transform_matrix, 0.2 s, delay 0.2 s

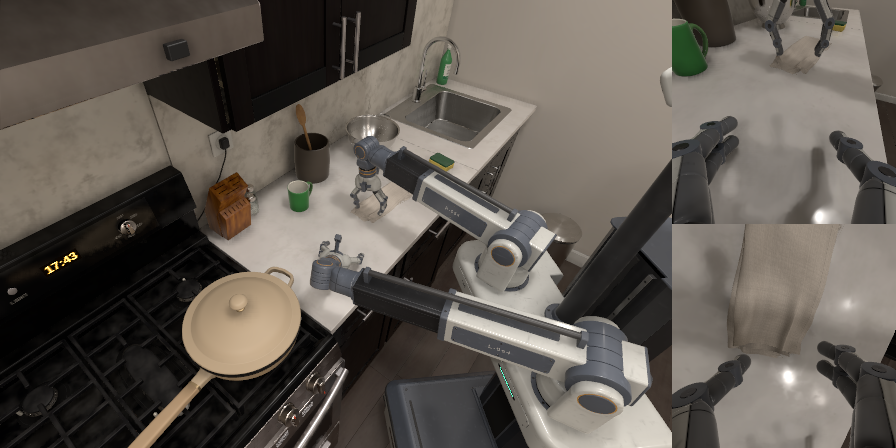R 362 -552 56, -10 7 -99, -85 51 12, 72, tips 0 -45 146, 12 44 147, -12 44 147. L 480 -353 48, -34 -78 -53, -91 40 -1, 100, tips 0 59 145, 12 -58 147, -12 -58 147. Camera 610 447 952, -9 -71 -69, -99 11 2
right matrix: -0.519 -0.848 -0.105 0.362 -0.855 0.515 0.066 -0.552 -0.002 0.124 -0.992 0.056; gripper: 0.072; thumb: 0.000 -0.045 0.146; index: 0.012 0.044 0.147; middle: -0.012 0.044 0.147
left matrix: -0.223 -0.915 -0.337 0.480 -0.481 0.404 -0.778 -0.353 0.848 -0.012 -0.530 0.048; gripper: 0.100; thumb: 0.000 0.059 0.145; index: 0.012 -0.058 0.147; middle: -0.012 -0.058 0.147

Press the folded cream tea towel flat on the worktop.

right matrix: -0.519 -0.848 -0.105 0.366 -0.855 0.515 0.066 -0.554 -0.002 0.124 -0.992 0.039; gripper: 0.073; thumb: 0.000 -0.046 0.146; index: 0.012 0.045 0.147; middle: -0.012 0.045 0.147
left gripper: 0.101; middle: -0.012 -0.059 0.147
